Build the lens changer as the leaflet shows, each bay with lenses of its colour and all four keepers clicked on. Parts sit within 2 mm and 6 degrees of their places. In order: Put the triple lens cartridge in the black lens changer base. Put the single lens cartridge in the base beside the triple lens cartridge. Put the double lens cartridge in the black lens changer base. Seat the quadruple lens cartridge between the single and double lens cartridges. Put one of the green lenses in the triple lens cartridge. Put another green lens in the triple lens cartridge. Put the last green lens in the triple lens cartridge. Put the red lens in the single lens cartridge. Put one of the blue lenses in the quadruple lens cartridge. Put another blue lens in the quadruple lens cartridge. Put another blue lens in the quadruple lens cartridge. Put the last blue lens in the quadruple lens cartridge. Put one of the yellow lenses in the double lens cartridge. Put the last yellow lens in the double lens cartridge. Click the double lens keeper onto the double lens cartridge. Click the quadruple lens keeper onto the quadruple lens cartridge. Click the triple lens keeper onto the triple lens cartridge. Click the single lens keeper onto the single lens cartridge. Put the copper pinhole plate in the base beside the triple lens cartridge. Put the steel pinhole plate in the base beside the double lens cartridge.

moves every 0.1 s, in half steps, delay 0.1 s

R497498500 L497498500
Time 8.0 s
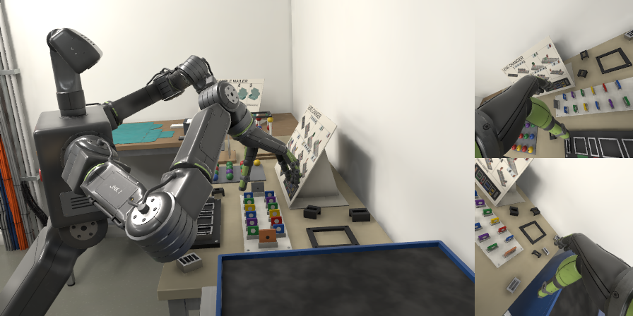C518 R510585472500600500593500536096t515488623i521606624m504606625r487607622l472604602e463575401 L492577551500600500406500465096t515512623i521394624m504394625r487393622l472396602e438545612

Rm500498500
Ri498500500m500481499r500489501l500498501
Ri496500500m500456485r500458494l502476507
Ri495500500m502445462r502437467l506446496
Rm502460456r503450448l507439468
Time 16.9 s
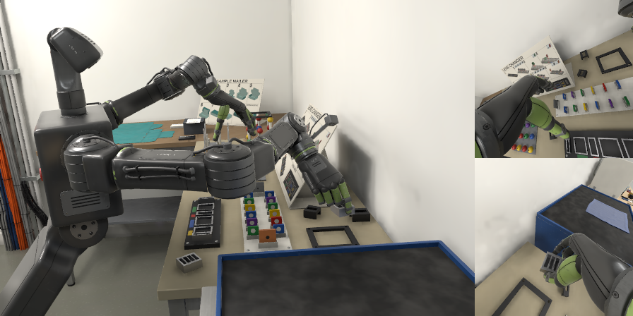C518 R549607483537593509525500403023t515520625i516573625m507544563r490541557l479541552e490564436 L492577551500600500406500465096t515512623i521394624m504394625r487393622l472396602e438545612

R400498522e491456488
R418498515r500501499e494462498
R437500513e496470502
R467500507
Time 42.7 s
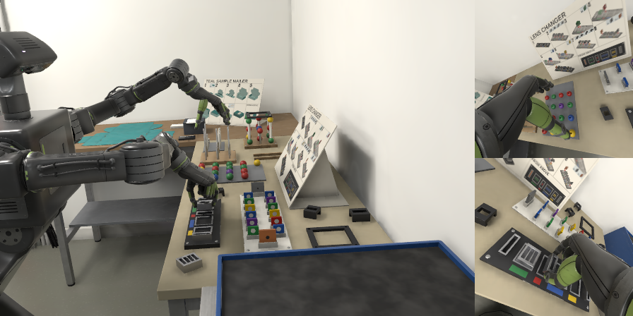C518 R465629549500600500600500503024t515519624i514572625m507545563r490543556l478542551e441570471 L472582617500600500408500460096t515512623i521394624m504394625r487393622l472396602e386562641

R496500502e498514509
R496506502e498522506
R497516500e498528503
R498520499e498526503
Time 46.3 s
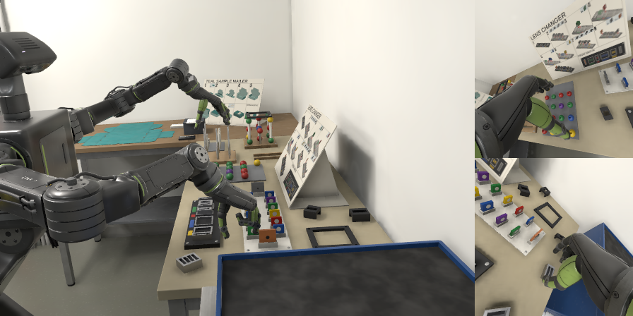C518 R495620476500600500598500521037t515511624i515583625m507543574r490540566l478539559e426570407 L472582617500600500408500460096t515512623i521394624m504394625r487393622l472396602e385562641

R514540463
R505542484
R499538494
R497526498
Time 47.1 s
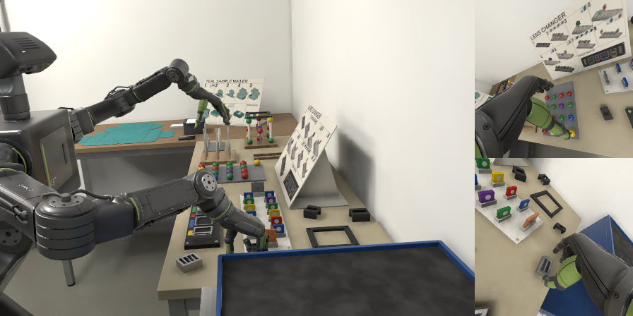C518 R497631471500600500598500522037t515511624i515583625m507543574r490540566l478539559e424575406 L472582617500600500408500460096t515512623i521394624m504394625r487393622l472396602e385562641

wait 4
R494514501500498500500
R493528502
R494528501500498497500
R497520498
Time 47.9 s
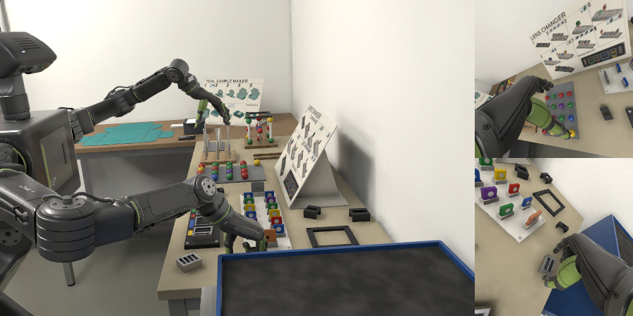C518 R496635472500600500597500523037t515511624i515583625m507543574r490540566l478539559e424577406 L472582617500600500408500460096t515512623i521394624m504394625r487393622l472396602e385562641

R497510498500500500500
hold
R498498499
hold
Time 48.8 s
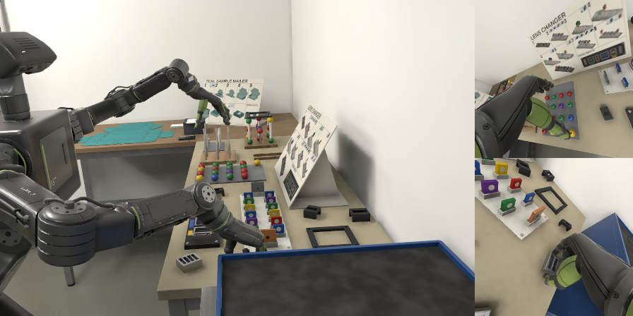C518 R496638472500600500597500523029t515516624i515576625m507543574r490540566l478539559e424578406 L472582617500600500408500460096t515512623i521394624m504394625r487393622l472396602e385562641

Rt500504500i500496500
Rt500504500i500501500
Rt500506499i500493499
Rt501514497i502485497m500500497r500500497l501500498
Rt501520496i502478495
R498494499t501520496m500500497r500500497l501501497
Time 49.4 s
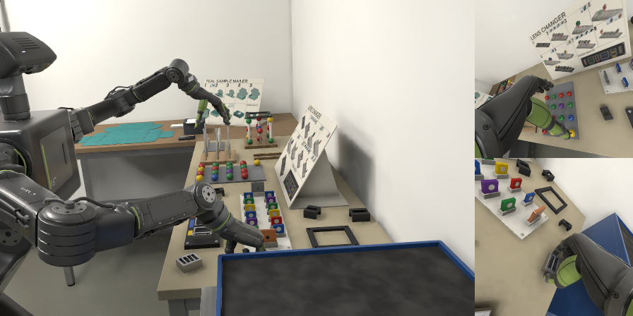C518 R496638472500600500597500523024t515519624i515573625m507543572r490540564l479539558e424578406 L472582617500600500408500460096t515512623i521394624m504394625r487393622l472396602e385562641

R498476499t501521495i502478494m500500497r500500497l501500497
R498452499i503479495m500500497l501500498
R497426500501504498500m500500497r500500497l500500498
R492410507500508500500
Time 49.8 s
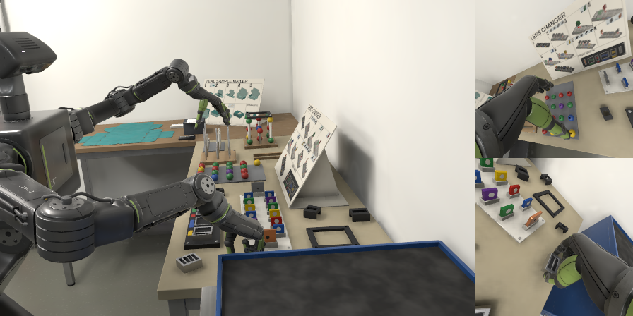C518 R496628472501600500598499522023t515520624i515573625m507544568r490540561l479539555e424574405 L472582617500600500408500460096t515512623i521394624m504394625r487393622l472396602e385562641

R477426533500508500500m500500497r500501497l500500498
R461452564502508501500
R451476581499508502500i503478494m500500497r500501498l500501498
R447490586500508500500
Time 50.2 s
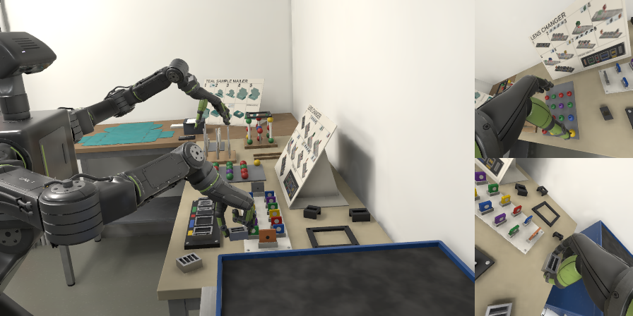C518 R489617484500600500599500516023t515520624i515573625m507544565r490541558l479540553e428569411 L472582617500600500408500460096t515512623i521394624m504394625r487393622l472396602e385562641

R444498586500508500500
R444498586499508502500m500501499r499501499l500501499
R444498586500508500500
R446498584502508501500
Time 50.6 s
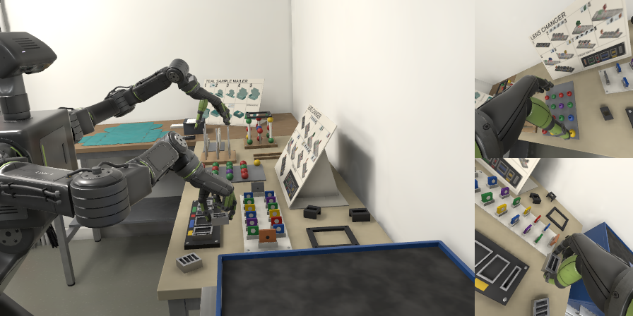C518 R477617503501600500600500510024t515520624i515573625m507544563r490542557l478541551e436569425 L472582617500600500408500460096t515512623i521394624m504394625r487393622l472396602e385562641

R449500580502506501500r500502499
R455506572500506500500
R464524553499506502500
R477540530500504500500
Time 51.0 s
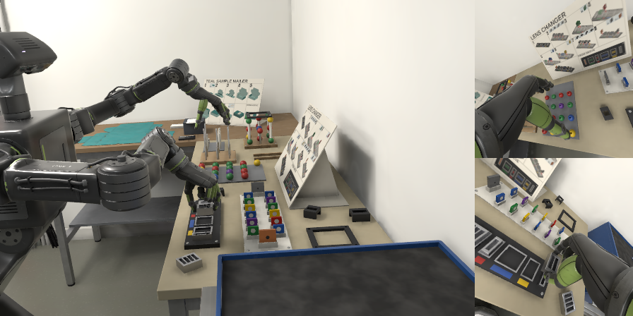C518 R467620519500600500600500504024t515520624i515573625m507545563r490543556l478541551e441570440 L472582617500600500408500460096t515512623i521394624m504394625r487393622l472396602e385562641

R489544512
R496536502
R498526499
R498514499
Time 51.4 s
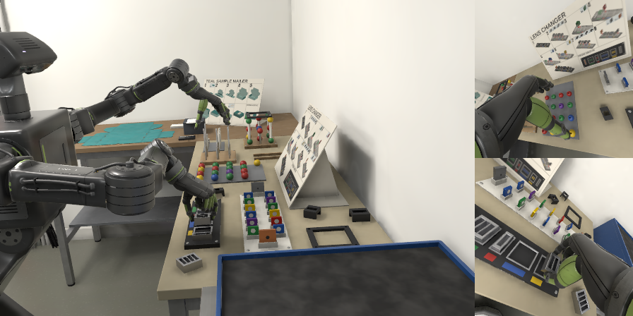C518 R466628521500600500600500504024t515520624i515573625m507545563r490543556l478541551e441574442 L472582617500600500408500460096t515512623i521394624m504394625r487393622l472396602e386562641

R497506498
hold
hold
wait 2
R498498499500502500500
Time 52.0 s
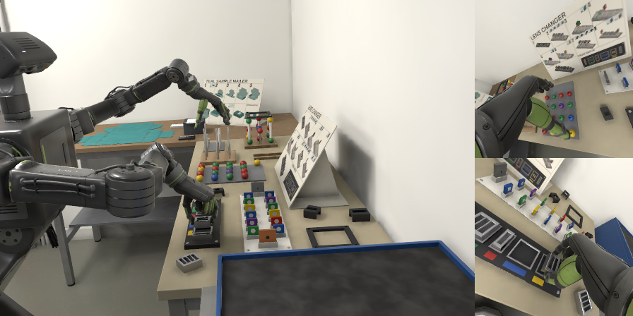C518 R466629521500600500600500504024t515520624i515573625m507545563r490543556l478541551e441576442 L472582617500600500408500460096t515512623i521394624m504394625r487393622l472396602e385562641

hold
hold
hold
R497504500
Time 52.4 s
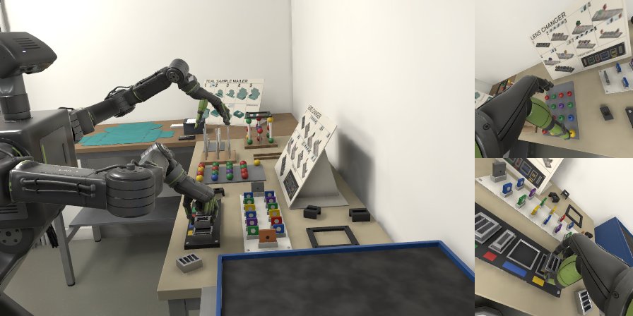C518 R466629521500600500600500503024t515520624i515573625m507545563r490543556l478541551e441576442 L472582617500600500408500460096t515512623i521394624m504394625r487393622l472396602e385562641

R496512502
R497516500
R498514499
R498512499
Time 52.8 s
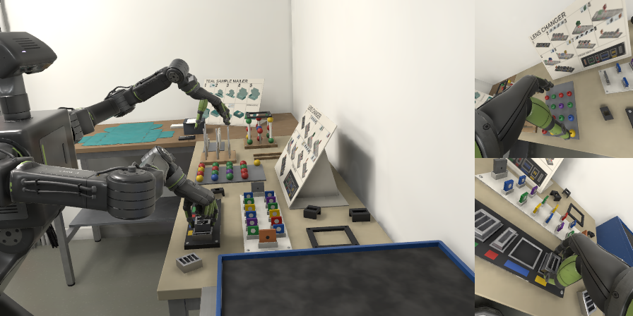C518 R466633521500600500600500503024t515520624i515573625m507545563r490543556l478541551e441578443 L472582617500600500408500460096t515512623i521394624m504394625r487393622l472396602e385562641

R498510499
hold
R497502498
hold
hold
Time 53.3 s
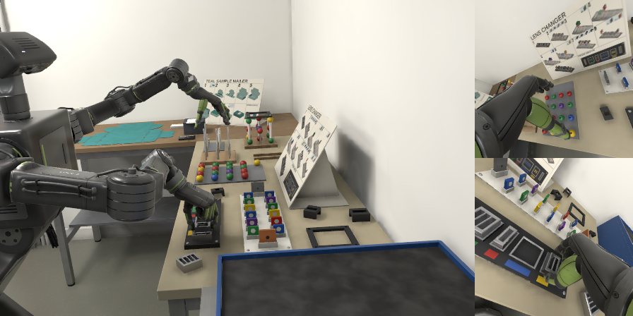C518 R466634522500600500600500503024t515519624i515572625m507545563r490543556l478541551e441578443 L472582617500600500408500460096t515512623i521394624m504394625r487393622l472396602e386562641

Lm500501500
Li498500500m500515500r500508501l500501501
Li496500500m500547485r500538496l502520507
Li495500500m501555465r502563471l505552498
Lm502541453r502553451l507562471
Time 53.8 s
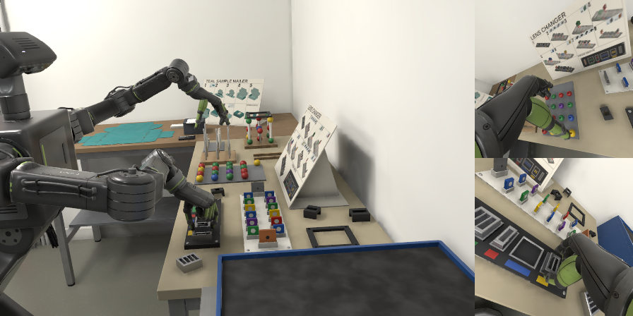C518 R466634522500600500600500503024t515519624i515572625m507545563r490543556l478541551e441578443 L472582617500600500408500460086t515512623i518395624m504429618r487420621l473409608e386562641

Li498500500m502517465r502525452l505540452
Lr501504473l502513464
Ll500500483
hold
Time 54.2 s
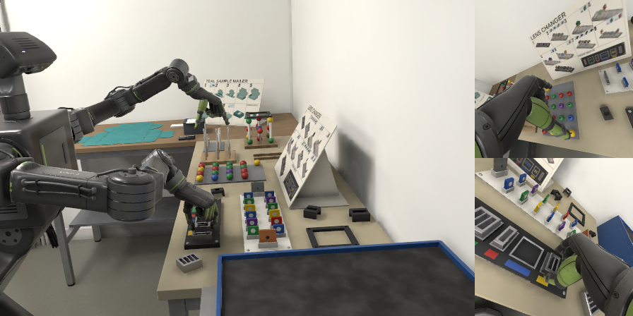C518 R466634522500600500600500503024t515519624i515572625m507545563r490543556l478541551e441578443 L472582617500600500408500460072t515512623i515395624m506457575r490460567l478462563e386562641

Rt501511498i502489498 Lt500489501i500511501m500500499r500500499l500499497
R497504498t500501500i500499500
Rt500498500i500502500 Lt500486501i500514501
Rt500496500i500505500 Lt500488500i500513500
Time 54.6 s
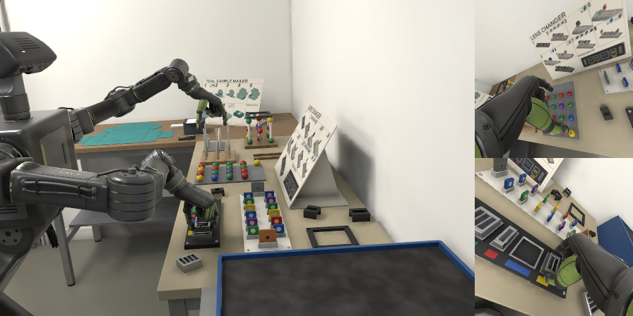C518 R466634522501600500600499503027t514517624i514573625m507545563r490543556l478541551e441578443 L472582617500600500408500460054t515500624i515407625m506457574r490460566l478461560e386562641

Rt500494500i500508500m500499503r500499502l500499502 Lt500494500i500502500
Rt500494500i500508500m500500506r500498505l501497503 Lt500489500i500510500m500500499r500500499l501500499
Rt501496500i501507500m500499507r500499504l501498505 Lt500495500i500504500m500499500r500500499l501500500
Rt501499500i501502500m500500506r500497504 Lt500490500i500511500m500500499l501500499
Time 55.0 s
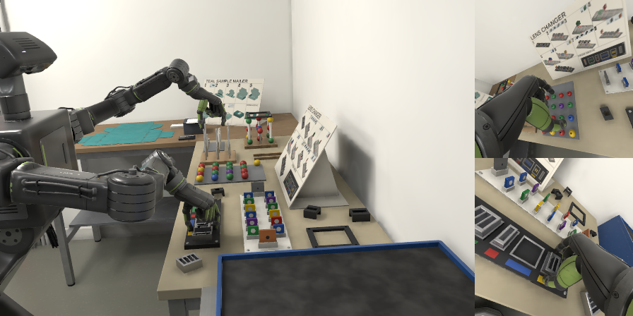C518 R466635522500600500600500503037t515511624i515582625m507544569r490542560l479539554e441579443 L472582617500600500408500460037t515489625i515418625m506456574r490460566l479461559e386562641

R500486497t500501500i500499500m500500505r500498504 Lt501478497i501522497m500500497r500500497l500500498
R500464497t500501500l500500502 Lt500501500i500498500m500500501r500500501l500500501
R498436499500502500500r500500502 L497500488500504500500l500500501
R498410499500504500500r500500502l500500502 L494506468500508500500i499487501m500500502r500500502
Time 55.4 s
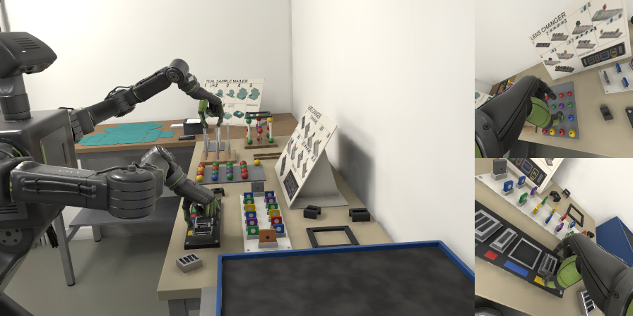C518 R466630521500600500600500503036t515512624i515582625m507544573r490540564l479539557e441577443 L472582617500600500408500460024t516480624i516426625m506456573r490460565l479461559e386562641

R497398498500506500500m500500501 L494512442500516500500
R497392498500506500500r500500502l501500502 L492518418500524500500
R497394498502506501500r500501501 L490522404500526500500
R498394499502508501500 L490522402500528500500
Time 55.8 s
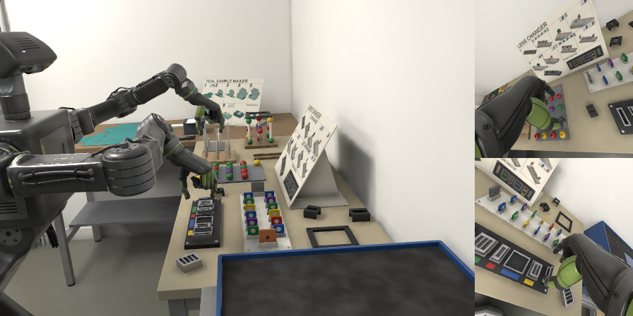C518 R466604521500600500600500498036t515512624i515581625m507544574r490540566l479539560e441562444 L471587600500600500403500476036t515488624i515418625m506456574r490460566l479461560e389563640

R500396493500508500500e490424510 L490524402500528500500
R499400482500508500500e481410495 L490524402500528500500
R501420456500508500500e476428469 L490524402500528500500
R505458421500506500500e477468435 L491522400498528499500e540500478
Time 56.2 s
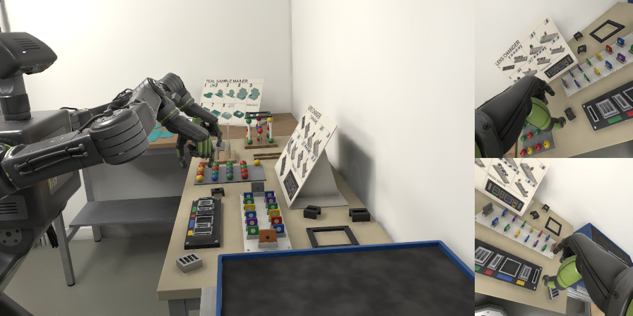C518 R466584517500600500600500491036t515512624i515581625m507544574r490540566l479539560e438545442 L469593579500600500400500498036t515488624i515418625m506456574r490460566l479461560e397564636

R510486397500506500500 L490524397500530500500e543498477
R511496390500508500500 L490524397500530500500
R508500393499508502500 L490524402500528500500
R508498398499506502500 L487524405500528500500
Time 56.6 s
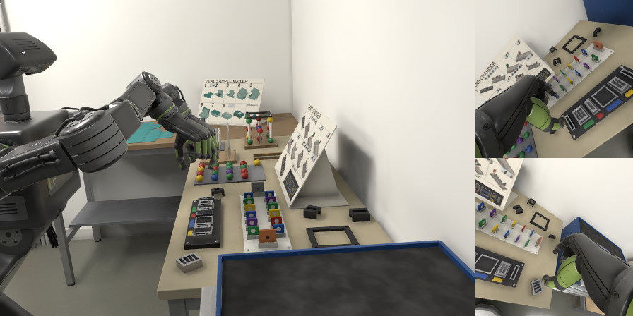C518 R469582494500600500599500486036t515512624i515581625m507544574r490540566l479539560e431546422 L467598556500600501402500520036t515488624i515418625m506456574r490460566l479461560e408564629

R508498398500506500500 L490524404498528499500
R509498396498508499500 L490524404498528499500
R509498396498508499500 L490526402500528500500e553506447
R509498396500508500500 L490524402500528500500
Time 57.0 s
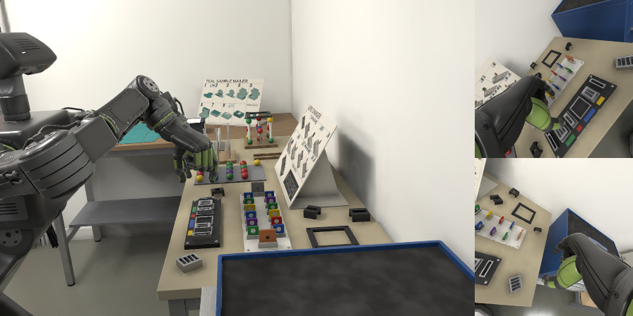C518 R471582474500600500598500481036t515512624i515581625m507544574r490540566l479539560e424549408 L465604538500600500408500539036t515488624i515418625m506456574r490460566l479461560e417566622

R508498393500508500500 L490524402500530500500
R507498395500506500500 L490526404500528500500
R508498398500506500500 L490524404498528499500
R508498398498508499500 L490524404498528499500
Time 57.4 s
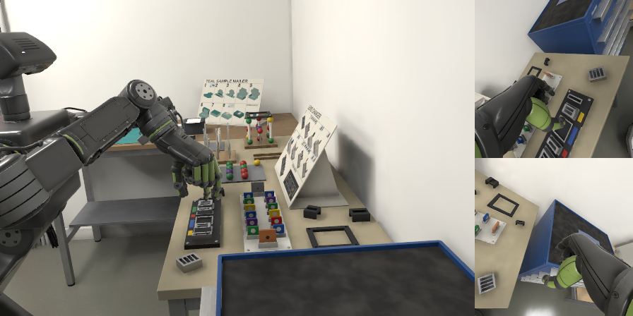C518 R474582448500600501597500476036t515512624i515581625m507544574r490540566l479539560e408555392 L462610513500600501420499560036t515488625i515418625m506456574r490460566l479461560e430570604

R509498396498508499500 L490526404498528499500e534514425
R509498399500508500500 L489524406498528499500e529512426
R507498405500508500500 L490524412498528499500e523514430
R506498416498506499500 L491530420500526500500
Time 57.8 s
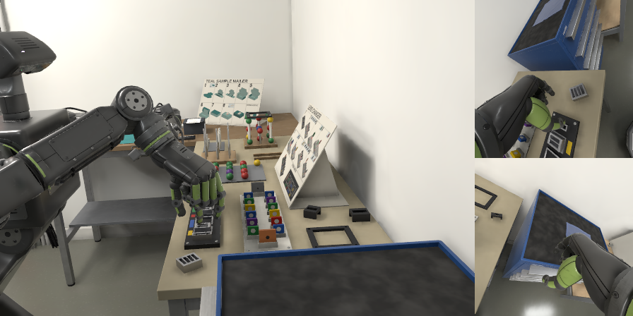C518 R476582425500600501595500470036t515512624i515581625m507544574r490540566l479539560e397559385 L460616491500600501435500576036t515488624i515418625m506456574r490460566l479461560e437573587

R504498435497504500500 L492538438500522500500
R502496458498504499500 L495544464497518500500
R500496480 L497548488497512500500
R498496496 L498542499498506499500
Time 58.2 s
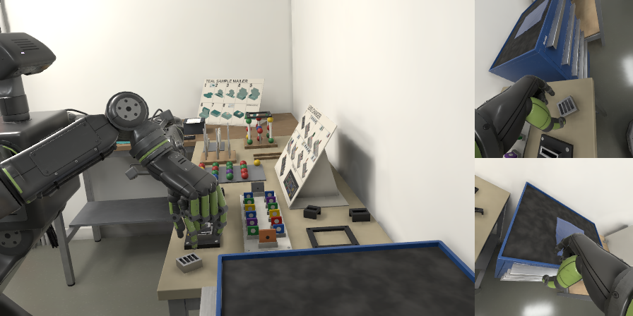C518 R477583414500600500595500467036t515512624i515581625m507544574r490540566l479539560e393561383 L459626482499600501447499585036t515488624i515418625m506456574r490460566l479461560e438579580

L498532503
L496520502
L499510502
hold
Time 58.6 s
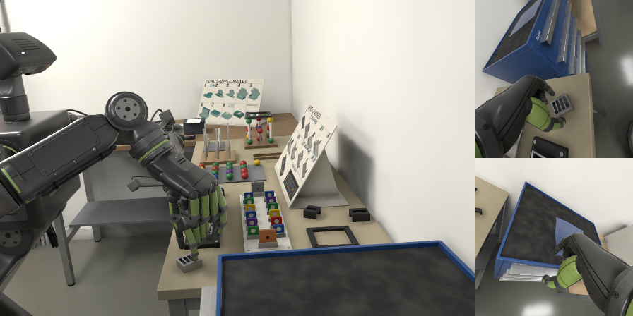C518 R477582414500600500594500467036t515512624i515581625m507544574r490540566l479539560e392561383 L459632482500600500447500585036t515488624i515418625m506456574r490460566l479461560e438582579

hold
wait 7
R498496506 L498500506
hold
L498498503
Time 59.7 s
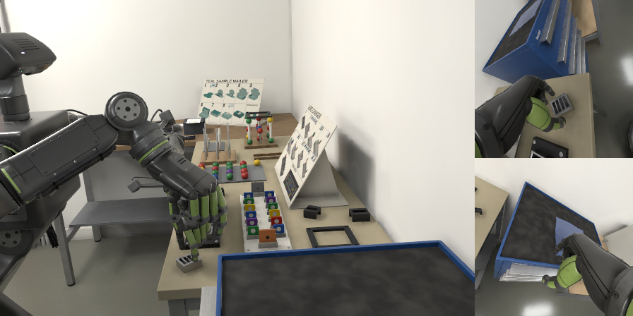C518 R477582414500600500594500467036t515512624i515581625m507544574r490540566l479539560e393561383 L459632482500600500447500585036t515488624i515418625m506456574r490460566l479461560e437582580

hold
hold
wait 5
L499512494
L500524490
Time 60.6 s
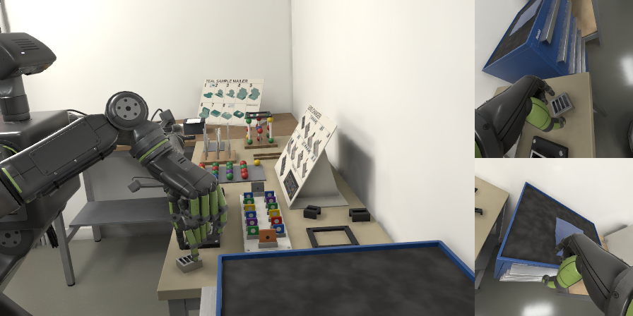C518 R477582414500600500594500467036t515512624i515581625m507544574r490540566l479539560e393561383 L459632482500600500447500585036t515488624i515418625m506456574r490460566l479461560e437582580

L500526493
L500518497
L499510502
hold
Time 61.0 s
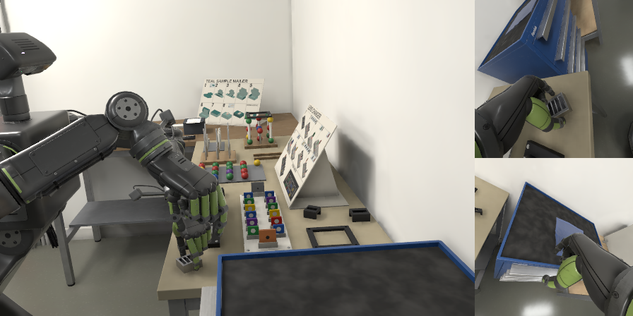C518 R477582414500600500594500467036t515512624i515581625m507544574r490540566l479539560e393561383 L460638480500600500447500585036t515488625i515418625m506456574r490460566l479461560e437586578

hold
hold
L497498500t500494500i500505500
L497500500
Lt500494500i500505500
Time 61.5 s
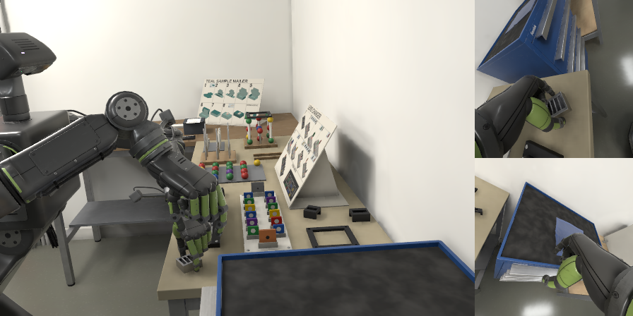C518 R477582414500600500594500467036t515512624i515581625m507544574r490540566l479539560e393561383 L460638480500600500447500585032t515486625i515421626m506456574r490460566l479461560e437586578

Lt499500500i500505500
Lt500502500i500505500
Lt500502500i500506500
Li500506500
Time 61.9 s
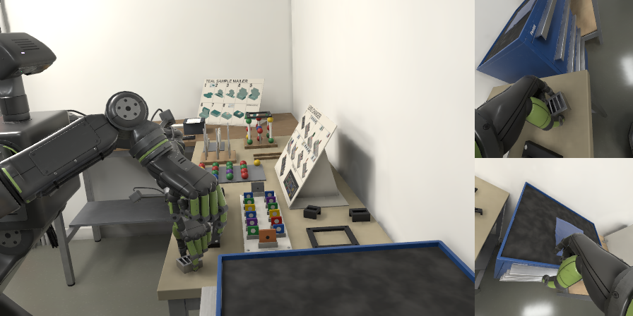C518 R477582414500600500594500467036t515512624i515581625m507544574r490540566l479539560e393561383 L460638480500600500447500585028t515485625i515426626m506456574r490460566l479461560e437586578

L499494502t500498500i500502500
L499476502t501489499i501508498m500500499r500500499l500500499e504482498
L499456502498498499500t501481497i502515496m500500497r500500497l500500497e506470499
L499434502500484500500t502477495i503521494l501500497
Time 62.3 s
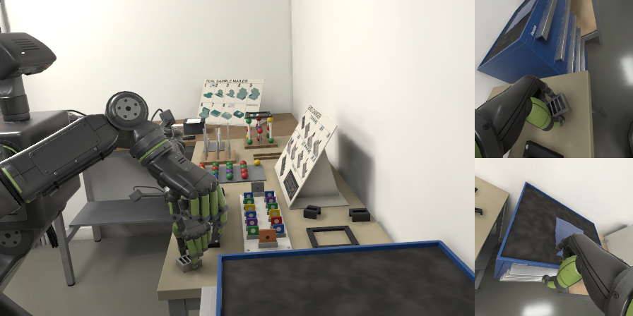C518 R477582414500600500594500467036t515512624i515581625m507544574r490540566l479539560e393560383 L460635480500600500447500585026t515484625i515429625m506456573r490460566l479461559e438583578

R498498503 L498420506500470500500t501478495m500500497r500500497
L498424526500466500500t502477495i503522494m500500497r500500497l501499498
L502440550500466500500t501478495m500500497l501499498
L507466570500466500500m500500497r500500497l500500498
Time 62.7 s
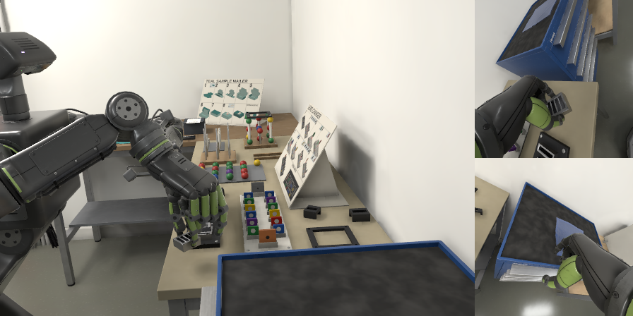C518 R477583414500600500594500467036t515512624i515581625m507544574r490540566l479539560e393560383 L460620484500600500430500572025t515482624i516429625m506456569r490460562l479460556e438575581

L507488583500466500500m500500497r500500497l500500498
L506498588500466500500e484494553
L506498585502466501500t502478495m500500497r500499497l500499498e483490555
L507498586502466501500
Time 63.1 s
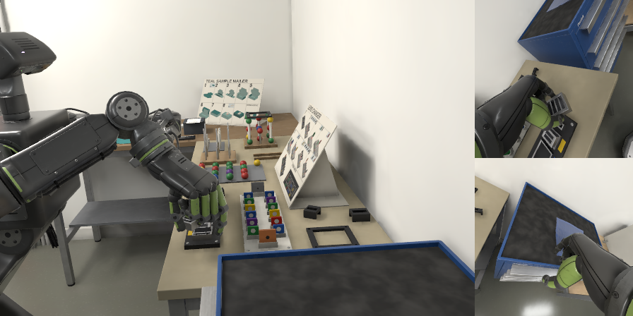C518 R477582415500600500595500467036t515512624i515581625m507544574r490540566l479539560e393561383 L462617502500600499414501551024t515482624i516429625m506456566r490460559l479460553e435573594

L506498585500466500500
L507496586500466500500m500499498r500499499l500499499
L507498586502466501500
L507502583502466501500e473498545
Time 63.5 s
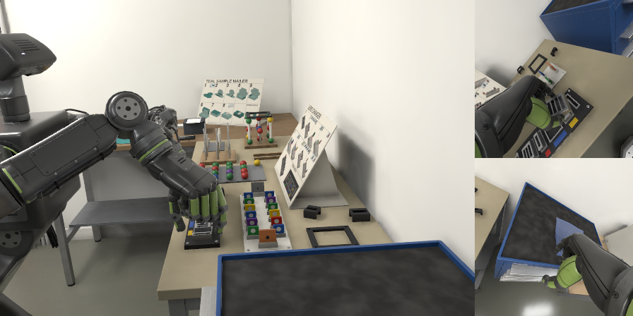C518 R477582414500600500594500467036t515512624i515581625m507544574r490540566l479539560e393561383 L464617520500600499403500526025t515482624i516429625m506456563r490459557l478459552e429574606

L505508576501468498500r499499499e474496541
L502524560501472498500
L501540538502476501500
L501542518502486501500
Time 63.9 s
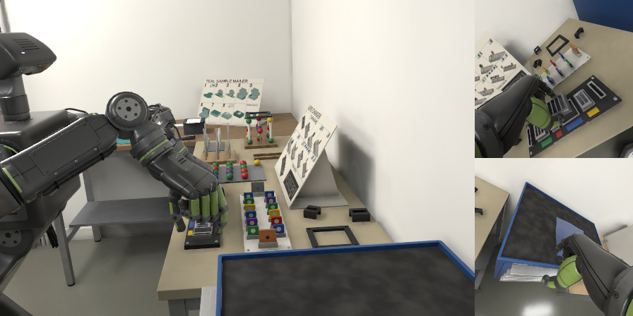C518 R477583414500600500594500467036t515512624i515581625m507544574r490540566l479539560e393561383 L466620534501600500400501505025t515482624i516429625m506455563r490458556l478458551e425575612

L498536506
L499524502
L499514502
L497506500
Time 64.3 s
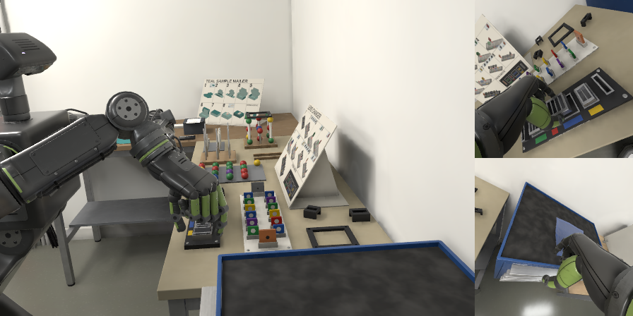C518 R477582414500600500594500467036t515512624i515581625m507544574r490540566l479539560e393561383 L466629536500600500400500499025t515482624i516429625m506455563r490458556l478458551e424579612

hold
hold
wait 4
L498500499t503478495r500499500
L498502493
